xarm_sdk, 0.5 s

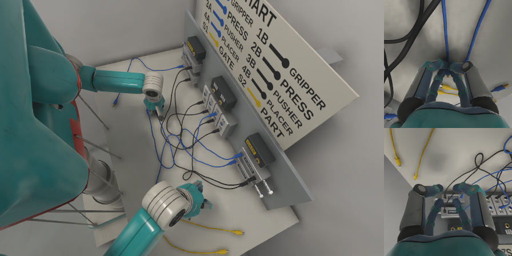R 334 -280 160, 44 1 -90, 63 71 31, 30, tips 0 -22 123, 22 0 123, 0 22 123, -22 0 123. L 339 155 15, 1 18 -98, -73 -67 -13, 6, tips 0 6 121, 8 0 122, 0 -14 124, -13 0 124. Base. Camera 237 -331 764, 26 40 -88, 91 -40 9
right.set_servo_cartesian([333.5, -280.5, 160.3, 160.9, 18.0, 132.4])
right.set_gripper_position(203)
right.move_thumb(0.0, -21.5, 122.7)
right.move_index(21.6, 0.0, 122.9)
right.move_middle(0.0, 22.0, 123.4)
right.move_ring(-22.3, 0.0, 122.7)
left.set_servo_cartesian([339.1, 155.2, 15.4, -172.7, 7.2, -46.9])
left.set_gripper_position(43)
left.move_thumb(0.0, 6.3, 121.3)
left.move_index(8.2, 0.0, 122.1)
left.move_middle(0.0, -13.5, 123.9)
left.move_ring(-12.8, 0.0, 123.9)
base.move(0.0, 0.0, 0.0)

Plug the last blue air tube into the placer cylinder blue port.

right.set_servo_cartesian([333.7, -280.4, 160.3, 160.9, 18.0, 132.4])
right.set_gripper_position(204)
right.move_thumb(0.0, -21.8, 122.5)
right.move_index(21.7, 0.0, 122.9)
right.move_middle(0.0, 22.0, 123.6)
right.move_ring(-22.3, 0.0, 122.6)
left.set_servo_cartesian([344.9, 164.1, 75.8, -172.4, 4.2, -55.1])
left.set_gripper_position(0)
left.move_thumb(0.0, -6.2, 113.0)
left.move_index(-12.2, 0.0, 107.7)
left.move_middle(0.0, 11.9, 107.4)
left.move_ring(11.6, 0.0, 107.4)
base.move(0.1, 0.0, 0.0)
